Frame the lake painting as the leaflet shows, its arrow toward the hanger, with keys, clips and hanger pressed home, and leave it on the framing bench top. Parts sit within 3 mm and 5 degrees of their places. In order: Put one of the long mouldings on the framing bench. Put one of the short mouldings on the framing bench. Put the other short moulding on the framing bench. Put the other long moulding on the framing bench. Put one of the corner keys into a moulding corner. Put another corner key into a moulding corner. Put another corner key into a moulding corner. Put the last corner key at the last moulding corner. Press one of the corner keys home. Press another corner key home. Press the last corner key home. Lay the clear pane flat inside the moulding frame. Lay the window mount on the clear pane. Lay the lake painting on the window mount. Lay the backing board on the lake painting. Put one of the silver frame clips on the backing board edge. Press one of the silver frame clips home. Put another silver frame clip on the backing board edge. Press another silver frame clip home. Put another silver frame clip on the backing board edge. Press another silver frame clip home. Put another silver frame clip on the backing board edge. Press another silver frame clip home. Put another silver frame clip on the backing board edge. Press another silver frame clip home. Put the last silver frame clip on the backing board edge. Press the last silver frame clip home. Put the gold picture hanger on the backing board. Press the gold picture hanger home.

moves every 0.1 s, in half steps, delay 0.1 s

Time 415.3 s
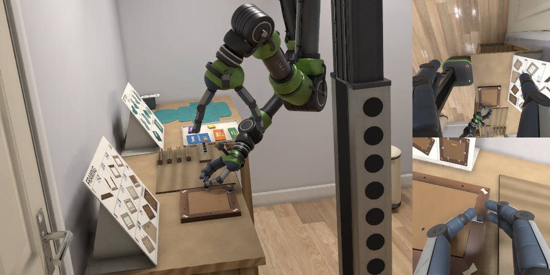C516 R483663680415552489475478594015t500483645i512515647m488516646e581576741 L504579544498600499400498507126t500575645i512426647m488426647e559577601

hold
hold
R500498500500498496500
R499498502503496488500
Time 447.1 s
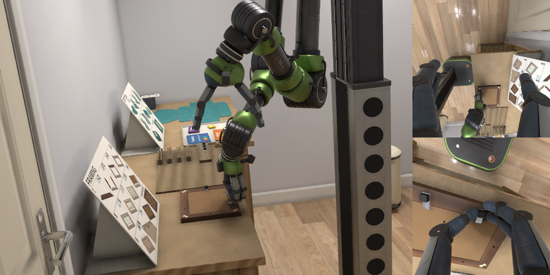C516 R505667643504600501545499411011t500486645i512512646m488515647e546570695 L504578544498600499400498507126t500575645i512426647m488426647e559575602

Rt500498500i500502501
Rt500498500i500502501
Ri500502500
Rt500499500
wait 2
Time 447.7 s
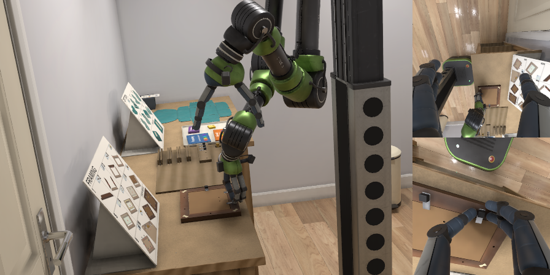C516 R505667643504600501545499411015t500483645i512516646m488516647e546570695 L504578544498600499400498507126t500575645i512426647m488426647e559575602

Rt500504500i500496500m500495500
hold
Rt500504500i500496500m500495500
Rt500501500i500499500m500499500
Rt500504499i500498499m500497499
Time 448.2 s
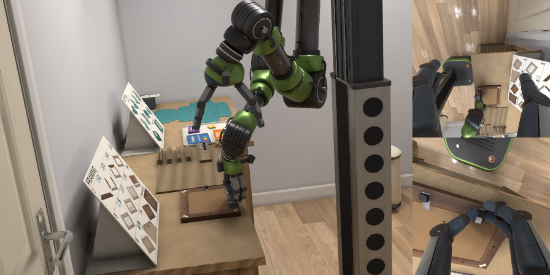C516 R505667643504600501545499411008t500487645i512512646m488512647e546570695 L504578544498600499400498507126t500575645i512426647m488426647e559575602

Rt500505498i500497499m500496498
Rt500505498i500496499m500495498
hold
hold
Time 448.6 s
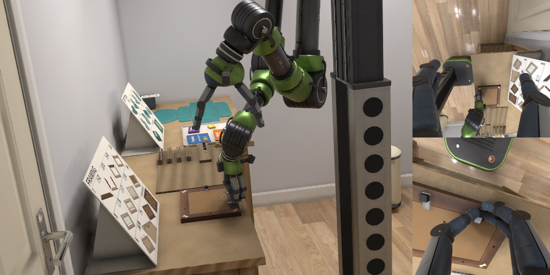C516 R505667643504600501545499411004t500489645i512509645m488511646e546570695 L504578544498600499400498507126t500575645i512426647m488426647e559575602

hold
hold
Rm500495498
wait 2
R502498501499502502500
R502500501499504502500
R503500503498506499500
R503500503498508499500
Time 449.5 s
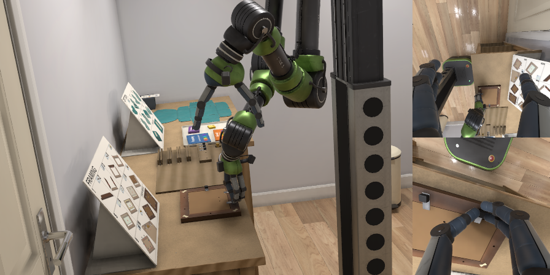C516 R505667643503600501543499410004t500489645i512508645m488511646e546570695 L504578544498600499400498507126t500575645i512426647m488426647e559575602

R501498503
hold
hold
hold
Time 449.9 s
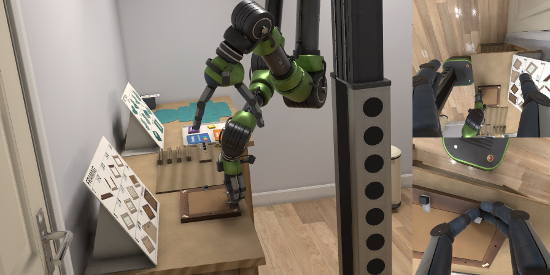C516 R505667643504600500541499409004t500489645i512508645m488511646e546570695 L504578544498600499400498507126t500575645i512426647m488426647e559575602

Rt500502499m500497499
Rt500499500m500499500
Ri500502500m500501500
Rt500499500m500501500
hold
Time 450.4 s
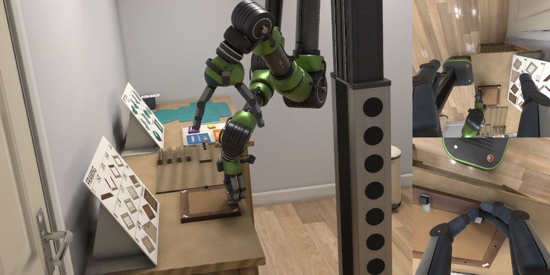C516 R505667643504600500541499409005t500487645i512508645m488512647e546570695 L504578544498600499400498507126t500575645i512426647m488426647e559575602

hold
hold
Rt500497500i500502500m500503500
hold
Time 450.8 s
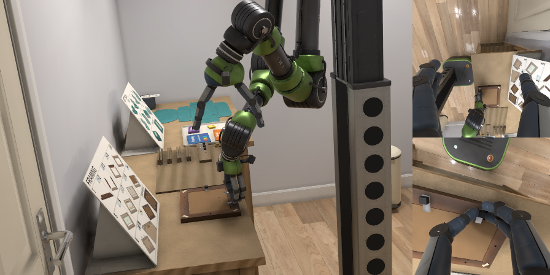C516 R505667643504600500541499409007t500487645i512510645m488513647e546570695 L504578544498600499400498507126t500575645i512426647m488426647e559575602

Rt500498500i500503500
Rt500499500i500504501
Ri500504501
Rt500499501
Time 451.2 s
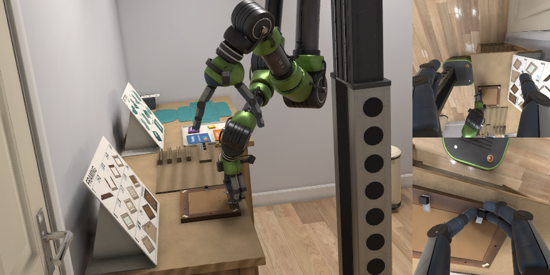C516 R505667643504600500541499409012t500484645i512512645m488516647e546570695 L504578544498600499400498507126t500575645i512426647m488426647e559575602

hold
R502494501
R502490501i500501501
R501484503
R503482503
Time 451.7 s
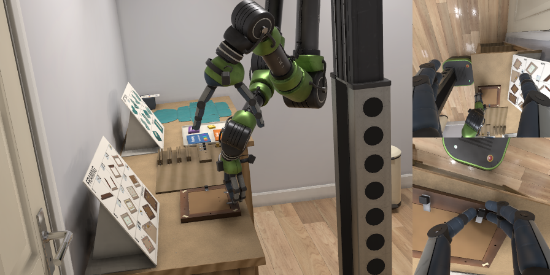C516 R505666643504600500541499409015t500483646i512515646m488516647e546570695 L504578544498600499400498507126t500575645i512426647m488426647e559575602

R502482501
R503484497
R503488493
R503494488
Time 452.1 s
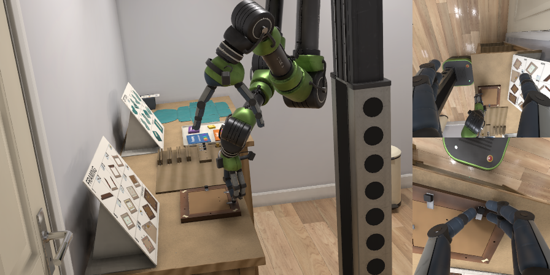C516 R505664643504600500541498409015t500483646i512516647m488516647e547571697 L504578544498600499400498507126t500575645i512426647m488426647e559575602

R503498484
R503500484
R502500486
R502500490
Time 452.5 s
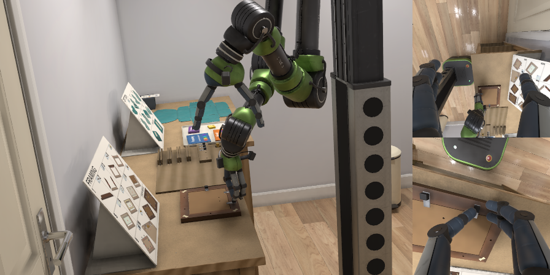C516 R506663640503600500541499409015t500483646i512516647m488516647e546570694 L504578544498600499400498507126t500575645i512426647m488426647e559575602

R502500494
R502500496
R503500499
hold
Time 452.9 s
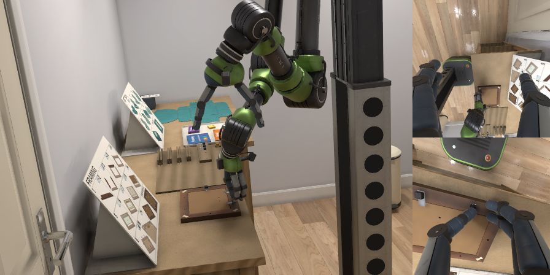C516 R506663638504600500541499409015t500483646i512516647m488516647e545569692 L504578544498600499400498507126t500575645i512426647m488426647e559575602

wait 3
R501500503
R499502502
R499504502
R502504501
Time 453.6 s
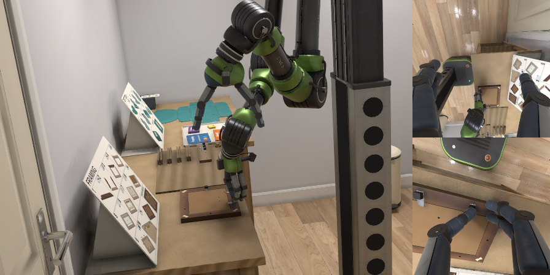C516 R506664638504600500541499409015t500483646i512516647m488516647e545569692 L504578544498600499400498507126t500575645i512426647m488426647e559575602

R502506501
hold
R502506501
R501506503t500499500
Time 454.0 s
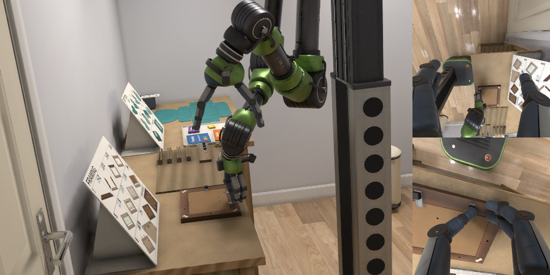C516 R506664638504600500541499409015t500483646i512516647m488516647e545568691 L504578544498600499400498507126t500575645i512426647m488426647e559575602

R501506503
R501508503
R501510503t500499500
hold
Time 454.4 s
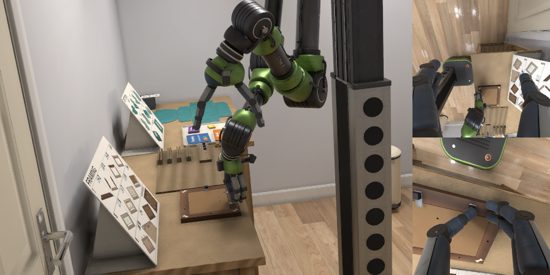C516 R506665638503600500541499409015t500484645i512516647m488516647e544568691 L504578544498600499400498507126t500575645i512426647m488426647e559575602

R502512501
R502512501
R502514501t500498502
R502498501
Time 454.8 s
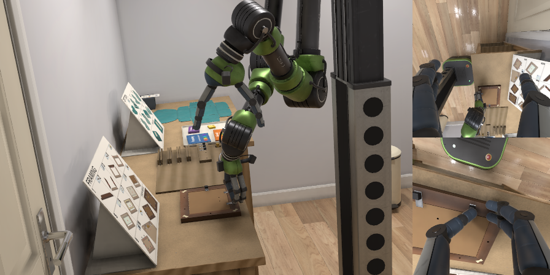C516 R505665638503600501541499409015t500484644i512516647m488516647e544567690 L504578544498600499400498507126t500575645i512426647m488426647e559575602

Rt500497503
R501500503
R501502503500500500500
hold
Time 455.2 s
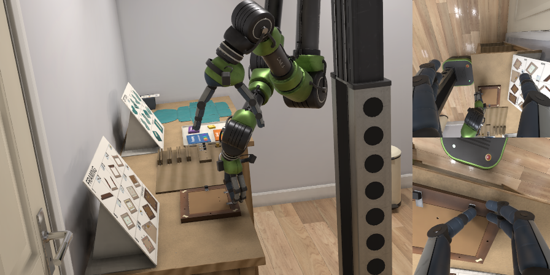C516 R506665638503600501541499409015t500483646i512516647m488516647e544568691 L504578544498600499400498507126t500575645i512426647m488426647e559575602

hold
R500486511498498499500t500498501i500499500m500499500
R499472523
R494472554497498503500t500499500
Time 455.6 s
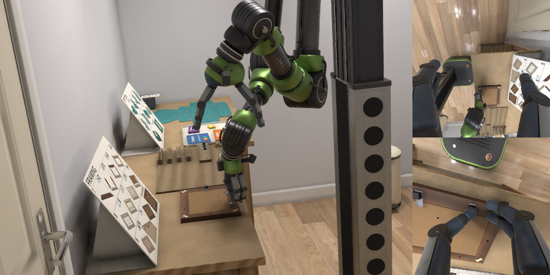C516 R505664638503600501541500409016t500483646i512516647m488516647e545568691 L504578544498600499400498507126t500575645i512426647m488426647e559575602

R490480583t500502499
R486492607498500506500
R482496617498498504500
R482500618
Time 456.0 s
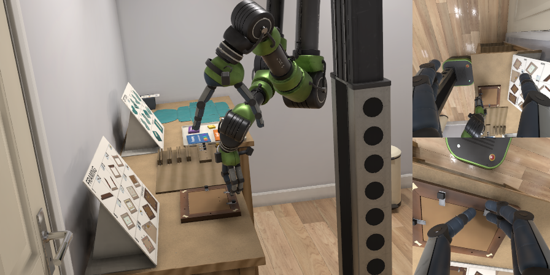C516 R503661651501600499541499409014t500483646i512515647m488515647e551575709 L504578544498600499400498507126t500575645i512426647m488426647e559575602

R480500618
R481500616502498501500
R481500616
R482500617502498501500
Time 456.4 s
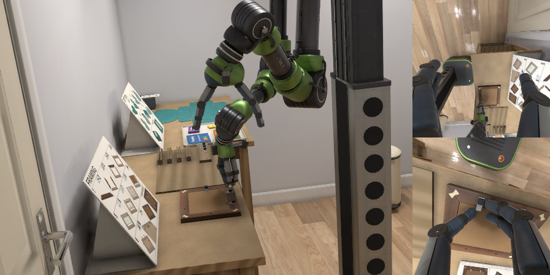C516 R500661668501600499542498409014t500484646i512515647m488515647e556577719 L504578544498600499400498507126t500575645i512426647m488426647e559575602

R482500617
R482500617501498503500
R482500617
R482500617501496503500
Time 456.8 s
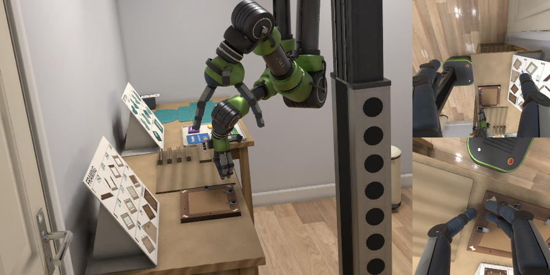C516 R497661687501600499543499410014t500484646i512515647m488515647e563577729 L504578544498600499400498507126t500575645i512426647m488426647e559575602

R483500615
R482500617
R482500617502498501500
R482502617
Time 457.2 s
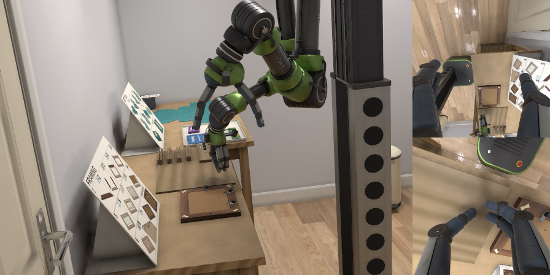C516 R494661706501600499545499411014t500484646i512515647m488515647e572577733 L504578544498600499400498507126t500575645i512426647m488426647e559575602

R482502617502498501500
R481502616
R481500616501498503500
R481500616501498503500
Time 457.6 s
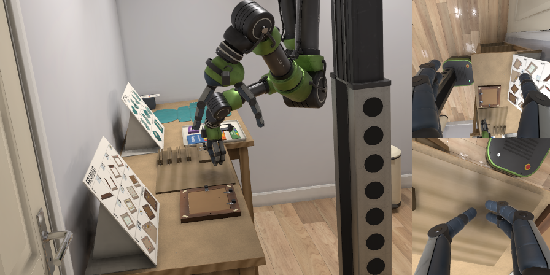C516 R491661725501600499546498411014t500484646i512515647m488515647e577576732 L504578544498600499400498507126t500575645i512426647m488426647e559575601

R481498616502496501500
R481498616
R480498618
R482498618502498501500
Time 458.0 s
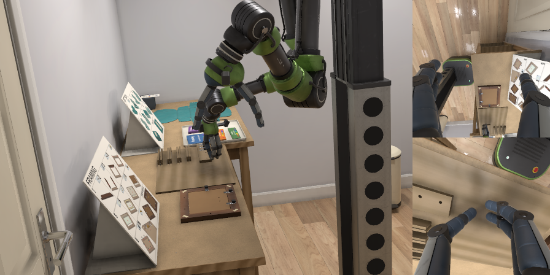C516 R488661743501600499547498412014t500484646i512515647m488515647e577576727 L504578544498600499400498507126t500575645i512426647m488426647e559575601

R482498618
R482498618503498503500
R482498618
R481500616502498501500
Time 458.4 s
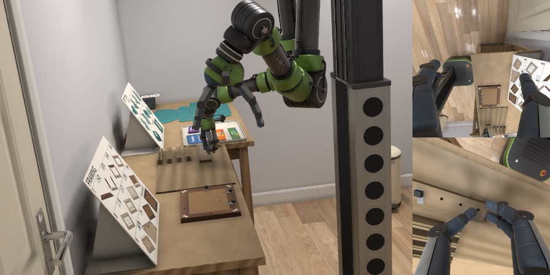C516 R485661763501600499548499412014t500484646i512515647m488515647e571577725 L504578544498600499400498507126t500575645i512426647m488426647e559575601

R481500614
R483500606502498496500
R485502591502498494500
R489508565
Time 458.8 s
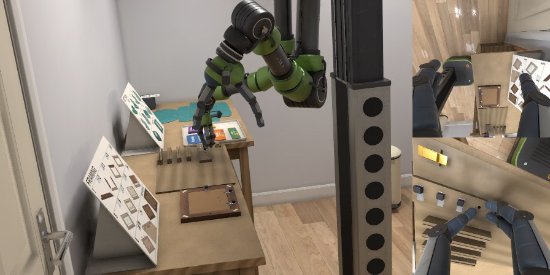C516 R482661781501600499549499413014t500484646i512515647m488515647e562577728 L504578544498600499400498507126t500575645i512426647m488426647e559575602

R493514541
R498512521
hold
R501500503
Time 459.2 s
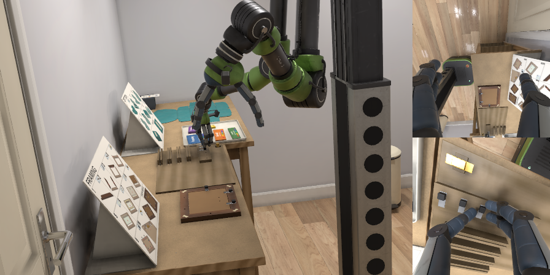C516 R481663790503600500549498413014t500484646i512515647m488515647e556577732 L504578545498600499400498507126t500575645i512426647m488426647e559575602

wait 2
R503500499
R503502497501500498500
R504504495
R504508495
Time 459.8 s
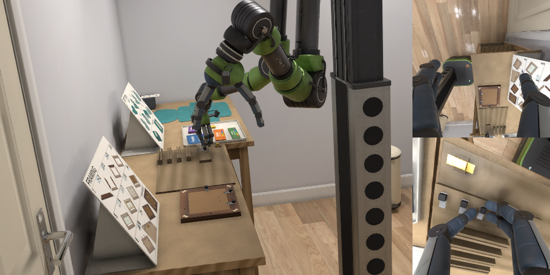C516 R481663790503600500549499413014t500484646i512515647m488515647e556577732 L504578545498600499400498507126t500575645i512426647m488426647e559575602

R503510497
R503510499
R502508501
R502506501
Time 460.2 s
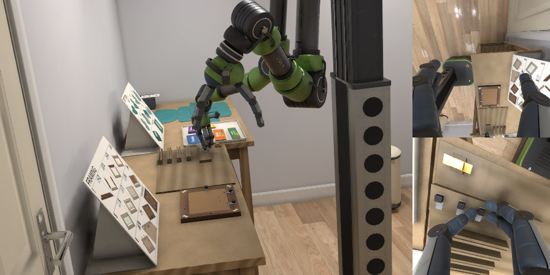C516 R481665789504600501549498413014t500484646i512515647m488515647e555577732 L504578545498600499400498507126t500575645i512426647m488426647e559575602

hold
R502504501
hold
R502504501
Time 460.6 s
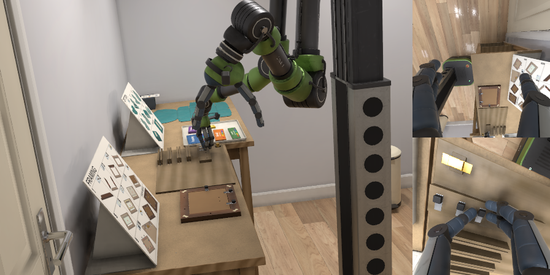C516 R481666789504600501549498413014t500484646i512515647m488515647e555577733 L504578545498600499400498507126t500575645i512426647m488426647e559575602

hold
R502504501
R502498501
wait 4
R503500499
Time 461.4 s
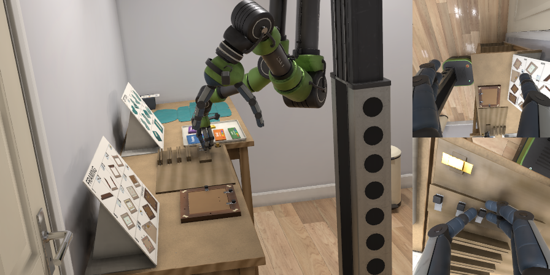C516 R481666790504600501549498413014t500484646i512515647m488515647e555577733 L504578545498600499400498507126t500575645i512426647m488426647e559575602

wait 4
Rt500501500i500498500m500499500
Rt500504499i500496499m500496499
Rt500506498i500495498m500495498
Rt500506498i500496498
Ri500497499m500497499
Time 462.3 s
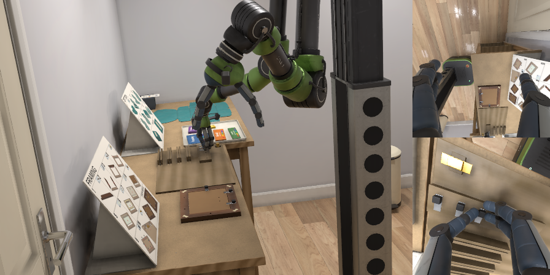C516 R481666789504600501549498413007t500488645i512511646m488512646e555577732 L504578545498600499400498507126t500575645i512426647m488426647e559575602

hold
Rt500502499m500496499
hold
hold
